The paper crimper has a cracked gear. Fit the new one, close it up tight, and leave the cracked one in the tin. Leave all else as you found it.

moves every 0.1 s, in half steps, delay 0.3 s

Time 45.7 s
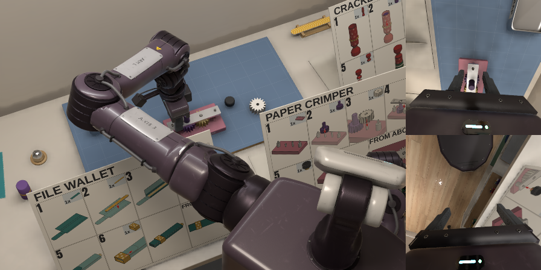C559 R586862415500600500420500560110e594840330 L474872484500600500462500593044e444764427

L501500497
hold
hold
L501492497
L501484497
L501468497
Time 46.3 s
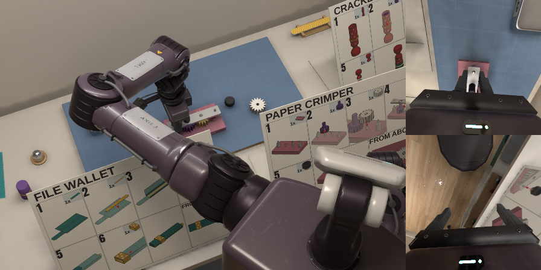C559 R586862415500600500420500560110e594840330 L474874484500600500462500593026e445765428

L499456496
L494450494
L485452492
L465468484e486484477
L443486475e481480468
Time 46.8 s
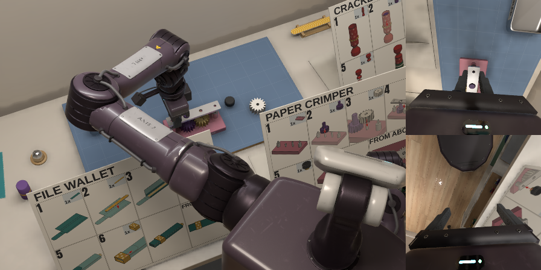C559 R586862415500600500420500560110e594840330 L474865484500600500462500592026e443762425

L423496464
L410498456
L405500454
L406500457
L419504466
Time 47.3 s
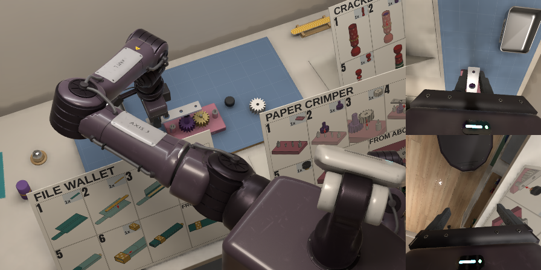C559 R586862415500600500420500560110e594839330 L454862475500600500462500593026e438754415

L436514473
L460532482
L480550490
L494564494
L501568496
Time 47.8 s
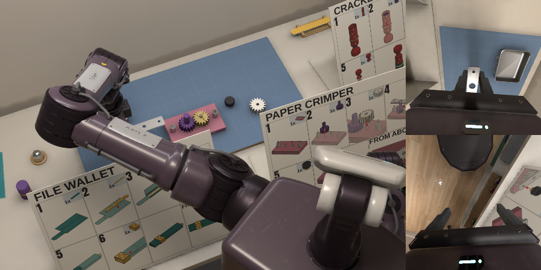C559 R586862415500600500420500560110e594839330 L437866468501600500462500593026e436749409

L501556497
L502540499
L502522499
L501508497500500500516
L499502498
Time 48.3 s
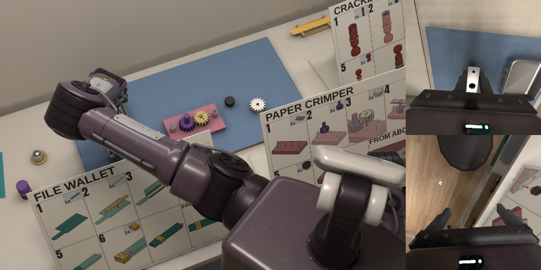C559 R586862415500600500420500560110e594839330 L436882468500600500462500593026e438756417

hold
L501502497
hold
hold
hold
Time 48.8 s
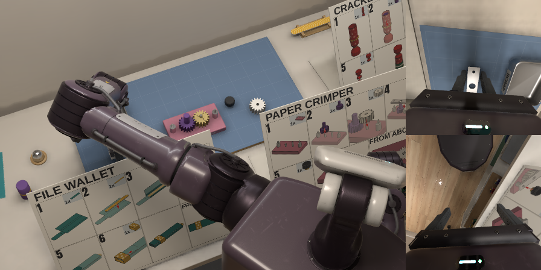C559 R586862415500600500420500560110e594839330 L436884468500600500462500592042e439757418

hold
L501478496
L501454496500500500505
L504432499
L511420501500500500508e489476466
L528428510
L551448519500500500509
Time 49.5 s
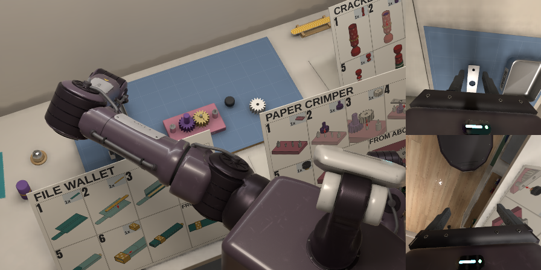C559 R586862415500600500420500560110e594839330 L437875468500600500462500592042e437752414

L573468529
L590482536500500500503
L597494537
L596502536
L597502537
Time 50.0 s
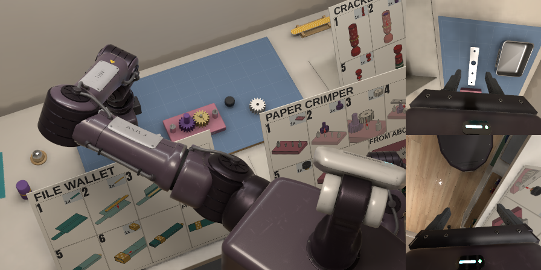C559 R586862415500600500420500560110e594839330 L450863473500600500462500592060e437752414

L597498537
L598496535
L593498532
L573510524
L551520515
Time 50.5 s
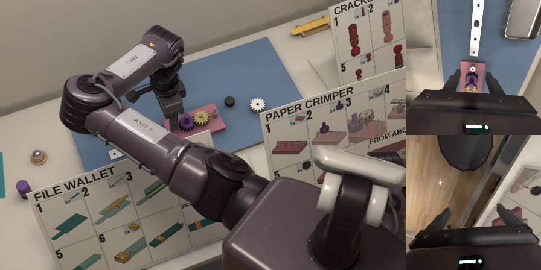C559 R586862415500600500420500560110e594839330 L479863486500600500462500592060e444764428

L525528506
L509528501
L499518498
hold
hold
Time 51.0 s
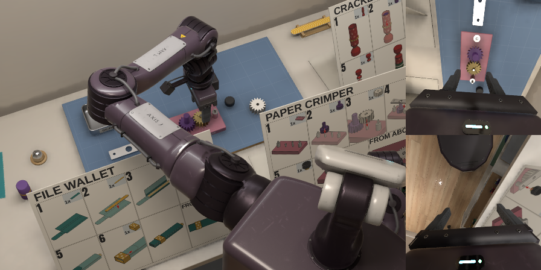C559 R586862415500600500420500560110e594839330 L491869490500600500462500592060e451772435

hold
L501508497500500500496
L501518497
L499522498
L499522498502502499500
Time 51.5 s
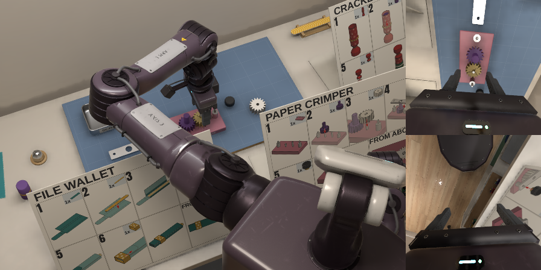C559 R586862415500600500420500560110e594839330 L491871490500600500462500592060e452772435

L499518498
L501512497500500500480
L501504497
L499502498
hold
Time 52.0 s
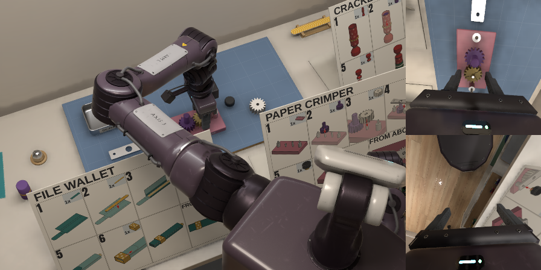C559 R586862415500600500420500560110e594839330 L491876491500600500462500593043e453774436

hold
L501492497
L501482497
L499472498
L501462497
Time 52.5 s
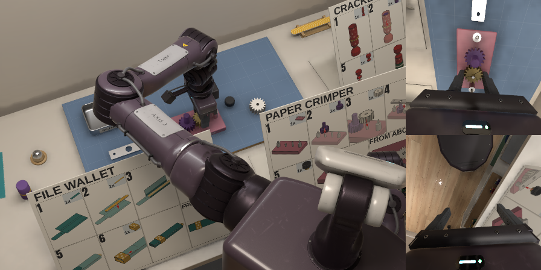C559 R586862415500600500420500560110e594839330 L491876491500600500463500593042e453774436

L501448497
L499438496
L484444497
L464456499
L438476504
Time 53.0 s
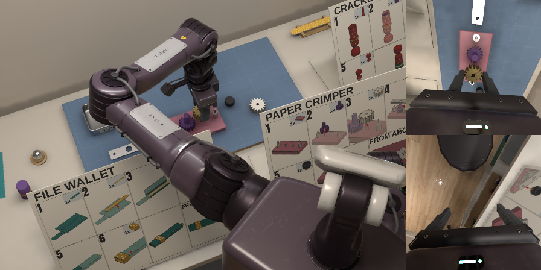C559 R586862415500600500420500560110e594839330 L491865491500600500462500593042e450770434

L417492509
L406502508
L403504505
L401504505
L399504508
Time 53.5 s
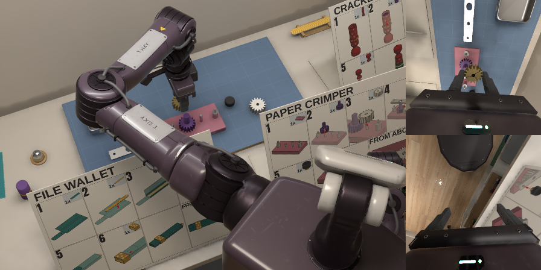C559 R586862415500600500420500560110e594839330 L473859492500600500462500593042e445765429

L398502509e496504495
L399502506
L401506506
L404516504
L425530504
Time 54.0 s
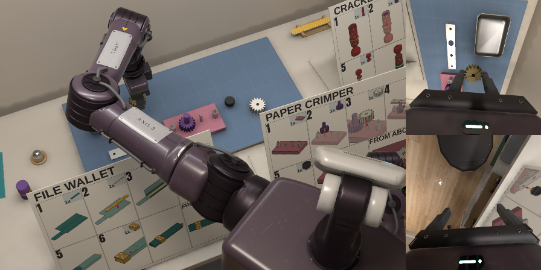C559 R586862415500600500420500560110e594840331 L442861495500600500463500593042e443763426

L450540502
L474540498
L492532496
L501516496
hold
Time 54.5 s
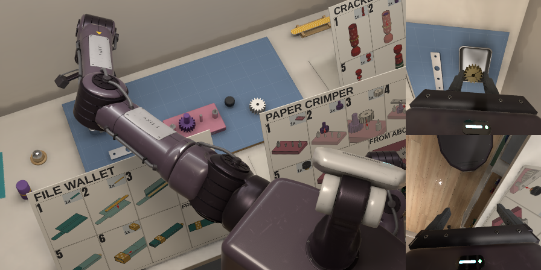C559 R586862415500600500420500560110e594840331 L427870497500600500463500593042e447769431

hold
hold
L501498496
L501502496
L499506496
L499508496
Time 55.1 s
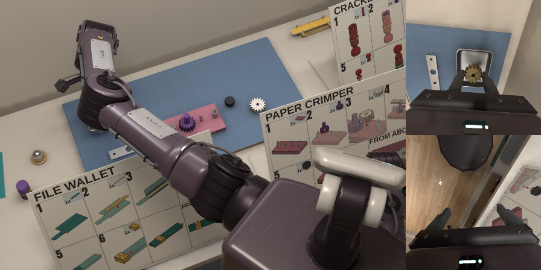C559 R586862415500600500420500560110e594840331 L426872497500600500462500593042e447770431

L501508496
L503508497
L503506497
L501508496
L501508496
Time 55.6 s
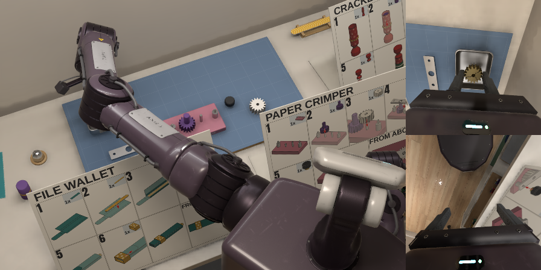C559 R586862415500600500420500560110e594840331 L426875497500600500462500593042e448772432

L501508496e509506510
L501508496
L503508497
L501510496
L501508496
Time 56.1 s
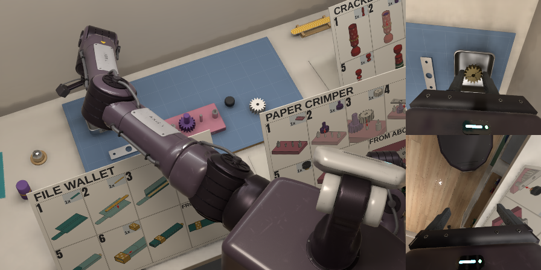C559 R586862415500600500420500560110e594839330 L426878497500600500463500593042e450773433

L501506496
L501504496
hold
hold
hold
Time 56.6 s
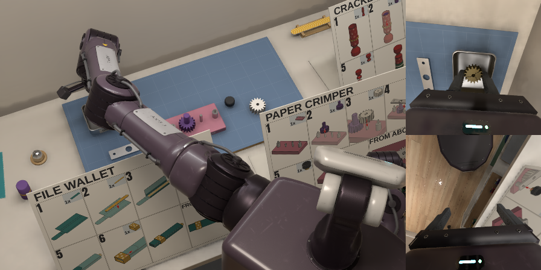C559 R586862415500600500420500560110e594839330 L426880497500600500462500593042e450775434

L501498497
hold
hold
L501498496
hold
hold
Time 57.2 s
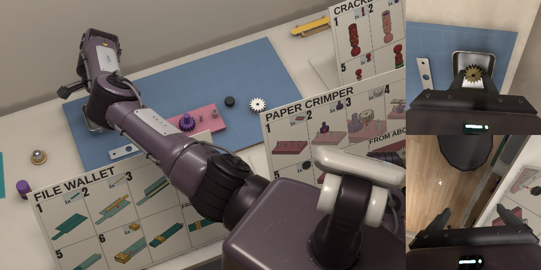C559 R586862415500600500420500560110e594840330 L426880497500600500462500593042e451775434

hold
hold
hold
L501498496500500500515
L501498496500500500509
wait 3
L503496495
L503486495
L501466496
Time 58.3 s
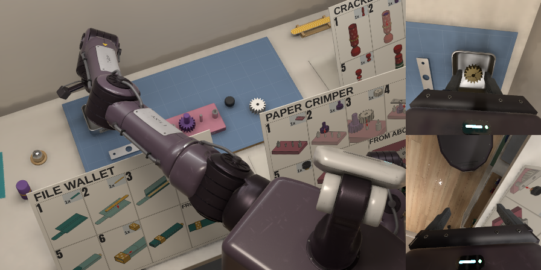C559 R586862415500600500420500560110e594840330 L426880497500600500463500593051e451775434

L503446497
L506432498500502500500
L523432499500504500500
L548446499500504500500
L573468499500504500500
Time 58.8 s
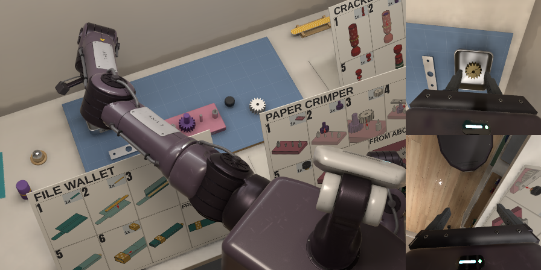C559 R586862415500600500420500560110e594840330 L427871497500600500463500593051e447769431

L595486500500506500500
L604494501500506500500
L606498503499504498500
L606500503499504498504
L606502501500506500500
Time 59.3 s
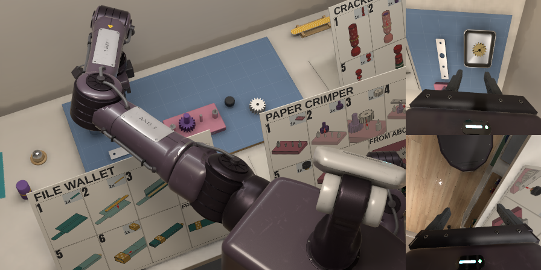C559 R586862415500600500420500560110e594840330 L445862498500600500467500594051e445765429

L608500500500506500503
L608498502500506500500
L607498505
L604498503502504499500
L604496503502506499504
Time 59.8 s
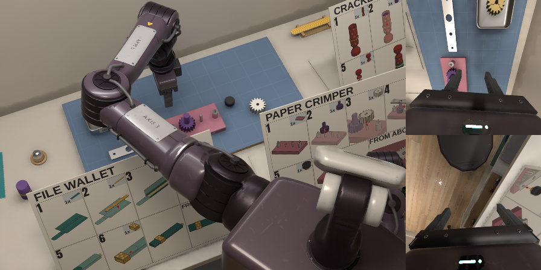C559 R586862415500600500420500560110e594840330 L474862500500600500472500596055e451771435

L604498503500506500500
L606500503500506500506e564522542
L609500504500506500500e569510543
L602504504500504500500e572500539
L592510503500504500500e570494534
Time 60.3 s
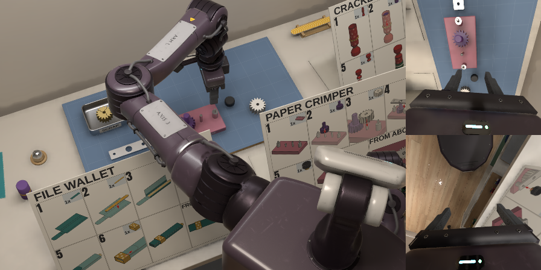C559 R586862415500600500420500560110e594839330 L506862502500600500477500597057e464778444

L570524502e561492526
L542540499502502499500e546506518
L520544498
L505540496
L499526498
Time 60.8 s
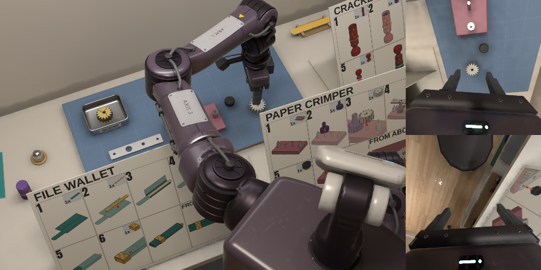C559 R587862415500600500420500560110e594839330 L528868503500600500480500598060e480777452

hold
hold
hold
hold
L499508498500502500496
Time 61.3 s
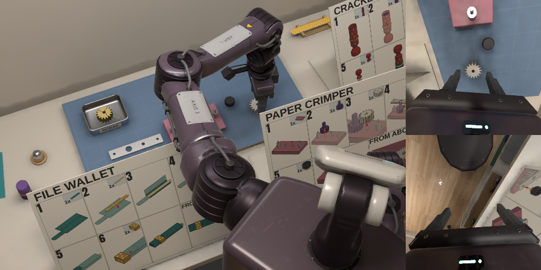C559 R586862415500600500420500560110e594839330 L529875503500600501481499598060e482780452

L502520499
L501524497
L499520498
L499516498
L501510496500500500480
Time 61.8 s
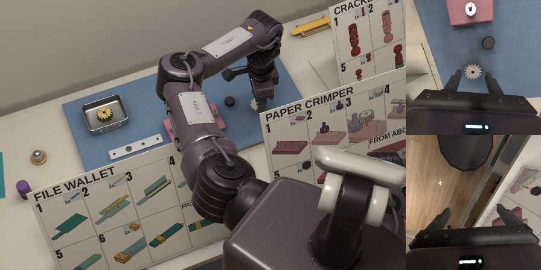C559 R586862415500600500420500560110e594839330 L529879504500600500481500598056e483782453

L501506496
hold
hold
L499502498500500500493
L499502498500500500504
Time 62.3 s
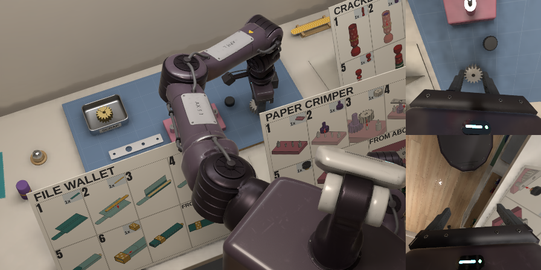C559 R586862415500600500420500560110e594839330 L529881504500600500481500598042e484783453

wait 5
L501482497
L501460497500498500500
L499438498500494500500
L494428496500492500500
L480438490500492500500
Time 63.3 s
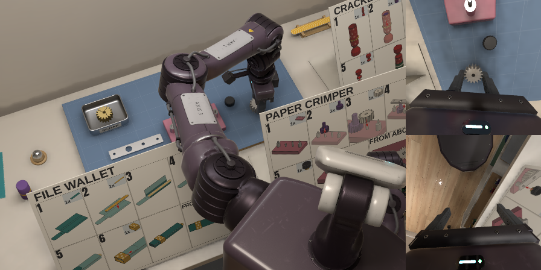C559 R586862415500600500420500560110e594839330 L529877504500600500481500598042e483781453

L463458483500492500500
L437478476500490500500
L418490468500490500500
L408496465500492500500
L406500466500492500500
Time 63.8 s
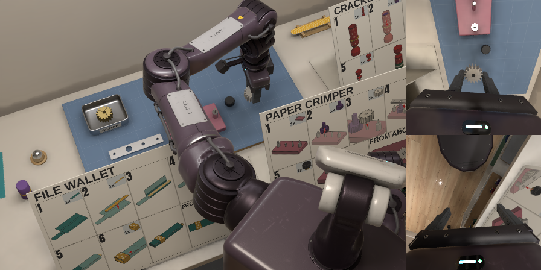C559 R586862415500600500420500560110e594839330 L521864501500600500473500596042e472776449

L413500466500490500500
L422500469498490501500
L440506478498494501500
L460512486500496500500
L480512492
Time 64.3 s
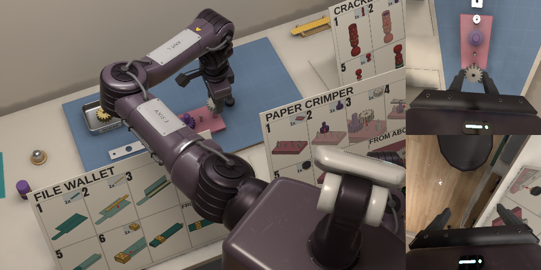C559 R586862415500600500420500560110e594839330 L496864492500600500464500593042e454771438

L496510495
L501508497
L501506497
L499502498
L499500498
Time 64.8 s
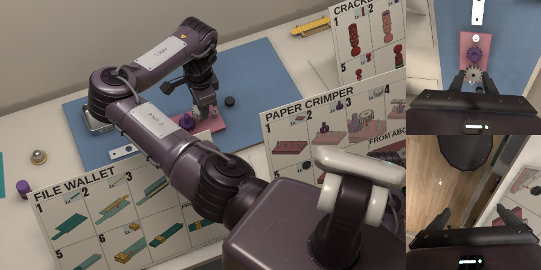C559 R586862415500600500420500560110e594839330 L491868491500600500463500593042e451770435

hold
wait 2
L503498495
hold
L501502496
L501506496
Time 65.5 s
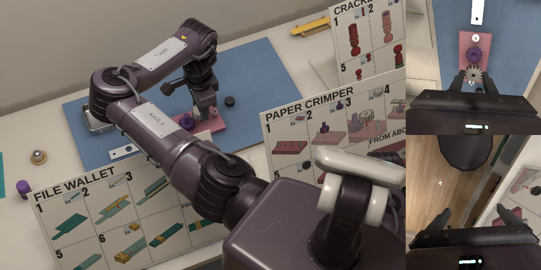C559 R586862415500600500420500560110e594839330 L491868491500600500463500593042e451771435

L501508497
L501508497
L501510497
L499508498
L499508496
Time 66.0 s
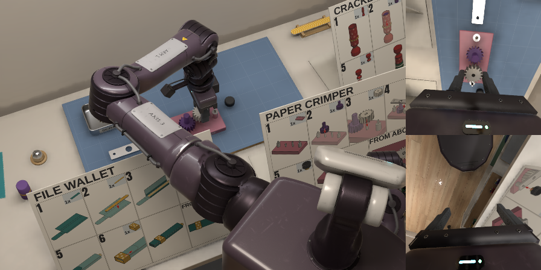C559 R586862415500600500420500560110e594839330 L491870491500600500463500593042e452771436

L501508496
L501508497
L501508497
L501508497
L499508498
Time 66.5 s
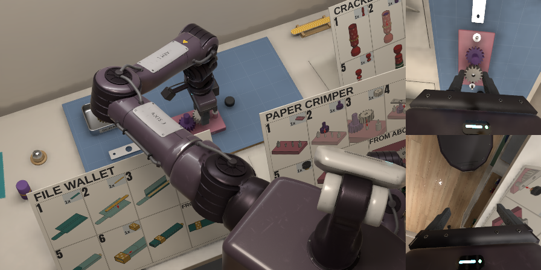C559 R586862415500600500420500560110e594839330 L491873490500600500463500593042e453772436

L499508498
L501508497
hold
hold
L501500496500498500514
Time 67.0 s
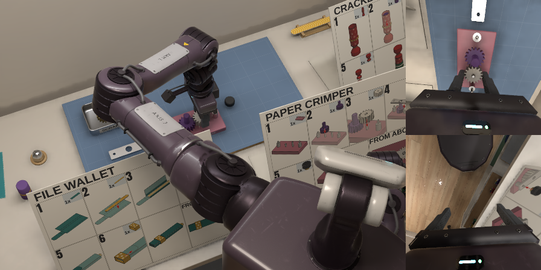C559 R586862415500600500420500560110e594839330 L491876491500600500463500593042e453773437

hold
hold
hold
L499494498
L501476497
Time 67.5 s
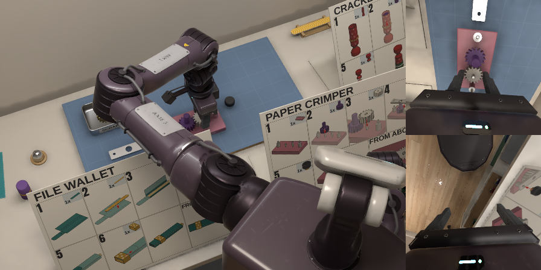C559 R586862415500600500420500560110e594839330 L491877490500600500462500592056e453773437

L503456497
L501442496
L494438496
L477454489
L456474481
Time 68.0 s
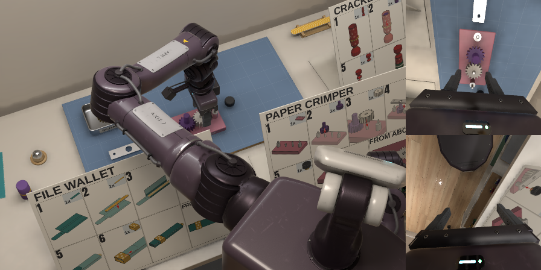C559 R586862415500600500420500560110e594839330 L492869490500600500462500592056e451771435

L432488472
L415494465500500500497
L407498461500500500507
L405498460500500500490
L406498459500500500496e472474448
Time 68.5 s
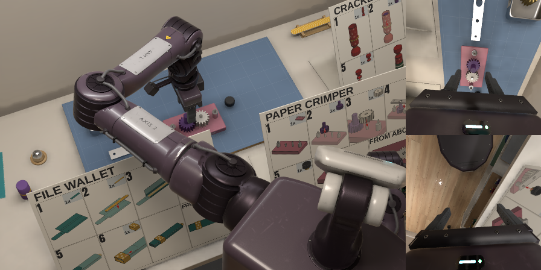C559 R586862415500600500420500560110e594839330 L474862484500600500462500592056e443764426

L406498459500500500492e474478447
L408500459
L410504458
L420518461
L437530470
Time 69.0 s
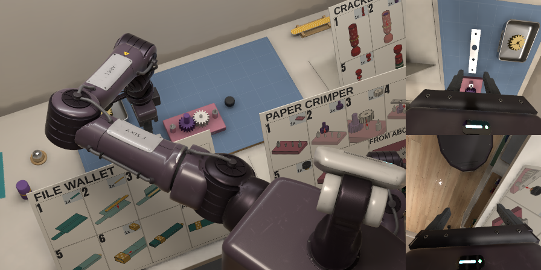C559 R586862415500600500420500560110e594839330 L451862474500600500462500592046e435756411

L463548483
L482558491
L496550495
L501534496502500499503
L503516495
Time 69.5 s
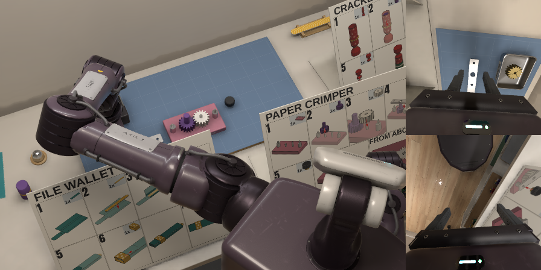C559 R586862415500600500420500560110e594839330 L436873468500600500462500592045e435756410

L501502496
hold
L499498498500500500496
hold
hold
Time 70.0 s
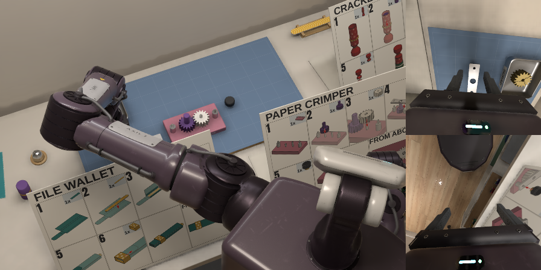C559 R586862415500600500420500560110e594839330 L436878468501600500462500592048e436757412

L501498497501500502506
hold
hold
L501512497500500500496
L502524499
